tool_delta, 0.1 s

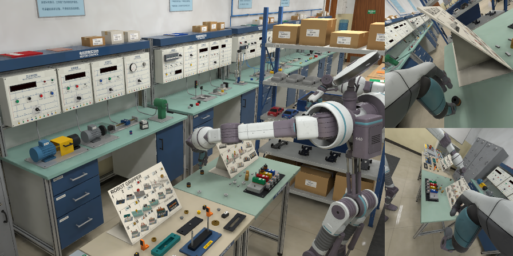R 881 785 2518, 0 100 0, -93 0 -36, 22, tips 24 29 133, 25 88 135, 9 54 92. L 67 1097 2297, 0 100 -1, -35 -1 -94, 43, tips 21 -26 153, 34 -89 154, 9 -90 154. Base. Camera 1169, 0 34 94, 100 0 0

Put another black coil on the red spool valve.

R500500500500500500501t500500500i500500500m500499500 L501501514499500499501t500500500i500500500m500500500 B500500500
